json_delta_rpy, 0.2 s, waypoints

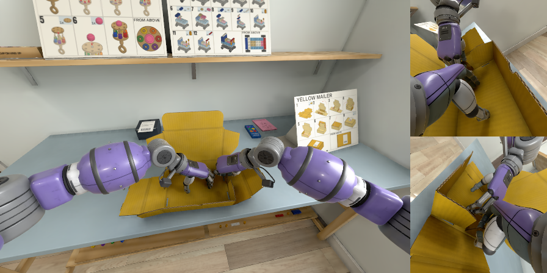R 539 -123 35, 35 -6 -93, 20 98 1, 0, tips 16 37 106, 20 52 104, 6 46 62, -10 44 55. L 504 -15 18, 0 0 -100, -19 98 0, 68, tips 15 -6 124, 20 -88 126, 4 -89 125, -12 -89 122. Base. Head -6 35. Camera 192 -9 478, 81 -8 -58, -10 -100 0

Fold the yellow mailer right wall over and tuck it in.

{"right": {"position": {"x": 1.0, "y": -1.7, "z": -6.4}, "rotation": {"roll": -0.5, "pitch": 0.4, "yaw": -0.1}, "thumb": {"thumb_x": 6.0, "thumb_y": 19.0, "thumb_z": -12.0}, "index": {"index_x": 3.0, "index_y": -13.0, "index_z": -9.0}, "middle": {"middle_x": -0.1, "middle_y": -0.2, "middle_z": 1.0}, "ring": {"ring_x": 0.0, "ring_y": 0.1, "ring_z": 0.0}}, "left": {"position": {"x": 0.1, "y": 7.5, "z": 35.5}, "rotation": {"roll": 0.6, "pitch": 0.7, "yaw": 1.5}, "grip": 0.70, "thumb": {"thumb_x": 0.2, "thumb_y": -0.2, "thumb_z": 0.1}, "index": {"index_x": 0.2, "index_y": 0.7, "index_z": 0.2}, "middle": {"middle_x": 0.2, "middle_y": 1.7, "middle_z": 0.3}, "ring": {"ring_x": 0.0, "ring_y": -0.2, "ring_z": 0.0}}, "base": {"forward": 0.1, "left": 0.0, "turn_left": 0.0}}
